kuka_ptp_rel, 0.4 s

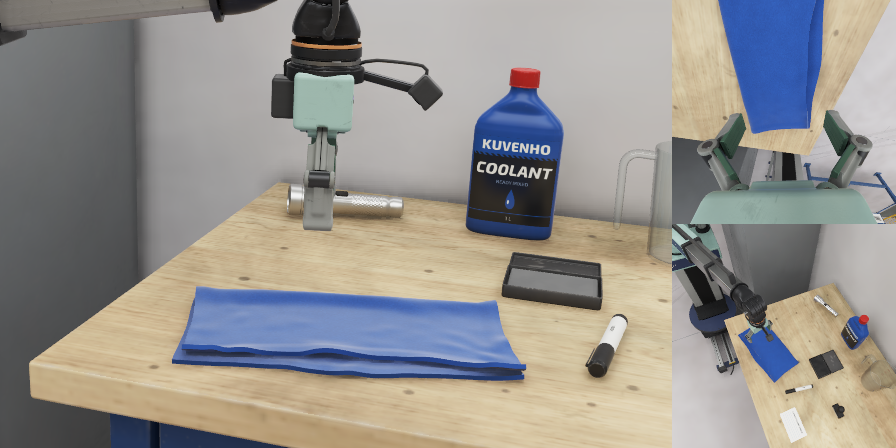R joints -17 98 176 162 0 -98 3, 805 233 133, 0 0 -100, 24 -97 0, 96. Torso joints 655. Camera 1025 -560 381, -24 92 -30, 96 26 5

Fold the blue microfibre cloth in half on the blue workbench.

PTP_REL {A1 -0.81, A2 1.15, A3 -25.0, A4 -24.7, A5 0.00, A6 -1.15, A7 0.81}
GRIP(95.4)
